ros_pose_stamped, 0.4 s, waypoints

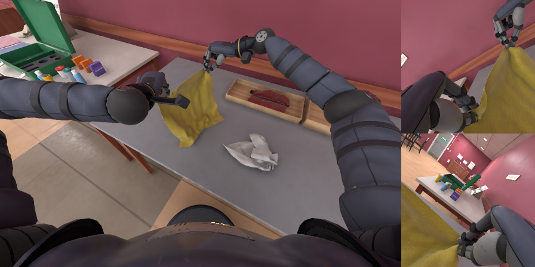R 684 -30 222, 20 44 -88, 35 80 48, 0, tips 15 37 126, 24 50 125, 8 49 126, -10 43 56, -22 42 51. L 504 124 222, 48 0 -88, -88 0 -48, 0, tips 15 -37 126, 25 -51 126, 8 -52 127, -10 -43 56, -22 -42 51. Base. Head 0 54. Camera 123 0 523, 58 0 -81, 0 -100 0
right_pose: {position: {x: 0.6839, y: -0.0297, z: 0.2220}, orientation: {x: 0.200, y: 0.947, z: 0.244, w: 0.052}}
right_gripper: {position: 0.0000}
right_thumb: {thumb_x: 0.0149, thumb_y: 0.0375, thumb_z: 0.1258}
right_index: {index_x: 0.0239, index_y: 0.0498, index_z: 0.1255}
right_middle: {middle_x: 0.0077, middle_y: 0.0492, middle_z: 0.1265}
right_ring: {ring_x: -0.0105, ring_y: 0.0429, ring_z: 0.0559}
right_little: {little_x: -0.0219, little_y: 0.0418, little_z: 0.0512}
left_pose: {position: {x: 0.5036, y: 0.1240, z: 0.2222}, orientation: {x: -0.685, y: 0.684, z: -0.176, w: 0.177}}
left_gripper: {position: 0.0000}
left_thumb: {thumb_x: 0.0151, thumb_y: -0.0375, thumb_z: 0.1257}
left_index: {index_x: 0.0246, index_y: -0.0507, index_z: 0.1256}
left_middle: {middle_x: 0.0078, middle_y: -0.0521, middle_z: 0.1268}
left_ring: {ring_x: -0.0104, ring_y: -0.0427, ring_z: 0.0561}
left_little: {little_x: -0.0219, little_y: -0.0418, little_z: 0.0509}
base: {forward: 0.0000, left: 0.0000, turn_left: 0.000}
head: {pan: -0.001, tilt: 0.950}

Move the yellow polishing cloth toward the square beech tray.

right_pose: {position: {x: 0.7253, y: 0.0200, z: 0.2062}, orientation: {x: 0.234, y: 0.933, z: 0.265, w: 0.067}}
right_thumb: {thumb_x: 0.0162, thumb_y: 0.0539, thumb_z: 0.1206}
right_index: {index_x: 0.0223, index_y: 0.0448, index_z: 0.1236}
right_middle: {middle_x: 0.0057, middle_y: 0.0420, middle_z: 0.1227}
right_ring: {ring_x: -0.0106, ring_y: 0.0425, ring_z: 0.0559}
right_little: {little_x: -0.0213, little_y: 0.0411, little_z: 0.0515}
left_pose: {position: {x: 0.5454, y: 0.1765, z: 0.2071}, orientation: {x: -0.687, y: 0.674, z: -0.190, w: 0.195}}
left_gripper: {position: 0.0001}
left_thumb: {thumb_x: 0.0158, thumb_y: -0.0536, thumb_z: 0.1203}
left_index: {index_x: 0.0222, index_y: -0.0434, index_z: 0.1228}
left_middle: {middle_x: 0.0061, middle_y: -0.0432, middle_z: 0.1223}
left_ring: {ring_x: -0.0106, ring_y: -0.0430, ring_z: 0.0560}
left_little: {little_x: -0.0215, little_y: -0.0418, little_z: 0.0508}
